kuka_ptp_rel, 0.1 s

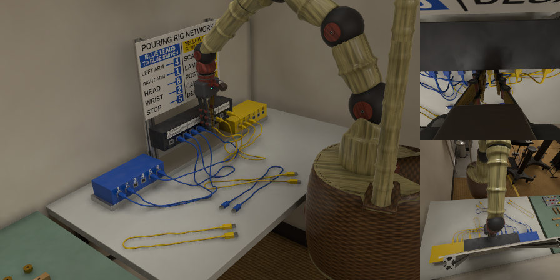R joints 18 29 22 82 0 46 -4, 641 -202 153, 0 0 -100, -25 -97 0, 21. Torso joints 252. Base. Camera -66 1212 864, 40 -80 -44, -90 -42 -6

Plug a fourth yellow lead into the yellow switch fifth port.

PTP_REL {A1 0.01, A2 -1.20, A3 0.14, A4 1.05, A5 0.02, A6 0.10, A7 1.73}
GRIP(23.7)
